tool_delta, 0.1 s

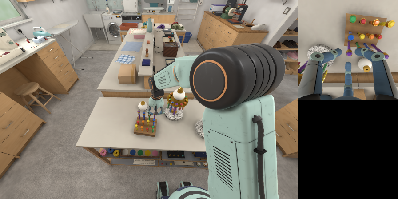R 41 584 405, 0 100 0, -84 0 54, 39, tips 0 -27 146, 24 14 146, -24 14 147. Base. Camera 742, 0 75 66, 100 0 0

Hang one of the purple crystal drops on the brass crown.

R500502508500500500491t500505500i496498500m504497500
